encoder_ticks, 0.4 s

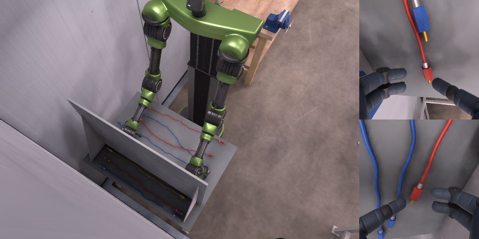R joints -5 17 60 -18 -104 -5, 533 -245 877, 24 -20 -95, 94 28 17, 36, tips 0 -27 129, 12 26 130, -12 26 130. L joints 8 16 60 -23 -100 -17, 526 351 877, 23 20 -95, -95 26 -17, 36, tips 0 27 129, 12 -26 131, -12 -26 131. Torso joints 828. Base. Camera 900 476 2692, -34 -25 -91, -54 84 -3
1993,2236,2727,1846,869,1986,36,0,-27,129,12,26,130,-12,26,130,2142,2231,2736,1789,911,1859,36,0,27,129,12,-26,131,-12,-26,131,828,0,0,2048

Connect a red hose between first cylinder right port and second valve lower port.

1972,2218,2757,1791,854,2010,36,0,-27,129,12,26,130,-12,26,130,2144,2231,2724,1802,911,1888,26,0,23,129,12,-22,131,-12,-21,131,828,0,0,2048
